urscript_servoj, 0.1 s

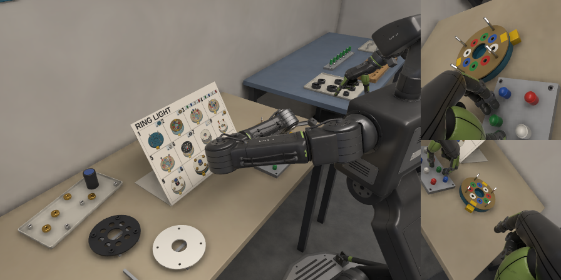R joints 91 85 -68 137 102 -68 10, 328 -231 1039, 0 2 -100, 71 71 1, 72, tips 15 -12 123, 15 105 124, 7 44 75, -10 40 66, -21 39 60. L joints 70 52 -87 137 41 -72 63, 374 104 873, 0 0 -100, -89 45 0, 28, tips 15 -25 125, 24 -68 125, 7 -69 126, -10 -41 66, -22 -39 59. Torso joints 385. Base. Camera -367 868 1614, 71 -44 -55, -54 -84 -2
servoj([1.5857, 1.4904, -1.1865, 2.3921, 1.7788, -1.1882, 0.1669]) # right
rq_move(65) # right
set_thumb([0.015, -0.012, 0.123]) # right
set_index([0.015, 0.105, 0.124]) # right
set_middle([0.007, 0.044, 0.075]) # right
set_ring([-0.010, 0.040, 0.066]) # right
set_little([-0.021, 0.039, 0.060]) # right
servoj([1.2267, 0.9014, -1.5104, 2.3842, 0.7100, -1.2492, 1.0965]) # left
rq_move(180) # left
set_thumb([0.015, -0.025, 0.125]) # left
set_index([0.024, -0.068, 0.125]) # left
set_middle([0.007, -0.069, 0.126]) # left
set_ring([-0.010, -0.041, 0.066]) # left
set_little([-0.022, -0.039, 0.059]) # left
set_torso([0.385])
set_base([0.000, 0.000, 0.0000])

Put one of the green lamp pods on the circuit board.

set_thumb([0.016, -0.012, 0.123]) # right
set_index([0.015, 0.106, 0.124]) # right
set_ring([-0.010, 0.040, 0.067]) # right
set_little([-0.021, 0.039, 0.059]) # right
servoj([1.2210, 0.9039, -1.5130, 2.3821, 0.7024, -1.2448, 1.0958]) # left
rq_move(179) # left
set_index([0.024, -0.069, 0.126]) # left
set_ring([-0.010, -0.041, 0.067]) # left
set_little([-0.021, -0.039, 0.060]) # left
set_base([0.000, 0.000, 0.0001])
